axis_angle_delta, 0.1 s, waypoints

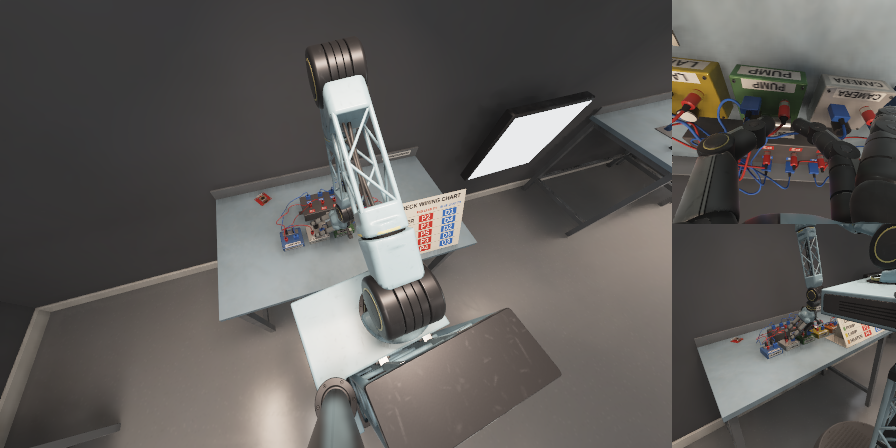R 555 -73 939, 41 -3 -91, 5 100 -1, 22, tips 0 -24 176, 30 121 160, 0 21 178, -30 125 157. Camera 4 176 1890, 49 -21 -85, -40 -92 0

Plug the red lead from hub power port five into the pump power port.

position: 0.0 0.0 -0.1; gripper: 2.2; thumb: 0.0 0.0 0.0; index: 0.0 0.4 -0.4; middle: 0.0 0.0 0.0; ring: 0.0 0.0 0.0
